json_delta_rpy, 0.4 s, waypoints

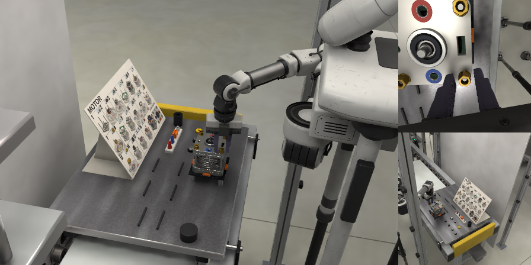R 494 -120 154, 0 0 -100, -97 -26 0, 26. Base. Camera 281 991 965, 21 -80 -56, -96 -28 3

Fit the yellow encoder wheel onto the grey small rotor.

{"arm": {"position": {"x": 14.0, "y": -25.7, "z": 34.9}, "rotation": {"roll": 0.0, "pitch": 0.0, "yaw": 0.1}, "grip": 0.41}}
